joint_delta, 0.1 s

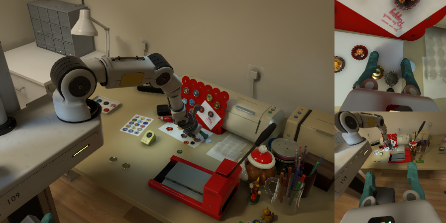R joints 38 33 20 114 -132 -89 -151, 371 -125 407, -21 95 -23, 97 24 7, 72. L joints 66 93 -16 66 -20 -20 -143, 189 711 17, 18 62 -76, 96 -26 2, 50. Torso joints 771. Camera 714 -315 875, -48 69 -54, 83 56 0

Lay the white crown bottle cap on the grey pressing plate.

L495503500495505504501507
